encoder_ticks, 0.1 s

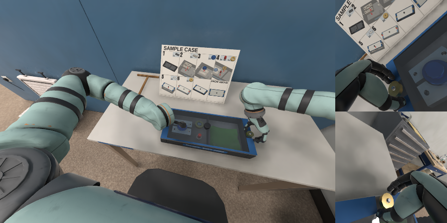R joints 85 57 -95 96 142 -126 -125, 419 -287 921, 0 0 -100, -71 -70 0, 40, tips 13 13 104, 18 66 105, 4 67 105. L joints 77 47 -88 129 74 -113 152, 401 104 921, 0 0 -100, -98 -21 0, 41, tips 13 -13 104, 18 -66 105, 3 -67 106. Torso joints 281. Base. Head 14 49. Camera 113 18 1401, 57 16 -80, 25 -97 -2
3014,2701,963,3144,3665,613,627,40,13,13,104,18,66,105,4,67,105,2929,2588,1048,3521,2895,762,3781,41,13,-13,104,18,-66,105,3,-67,106,281,0,0,2048,2211,2602

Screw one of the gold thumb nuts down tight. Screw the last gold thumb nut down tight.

3014,2701,963,3144,3665,614,629,38,13,16,104,18,65,105,3,67,105,2929,2588,1047,3520,2895,762,3779,38,13,-16,104,18,-64,105,3,-66,105,281,0,0,2048,2210,2602
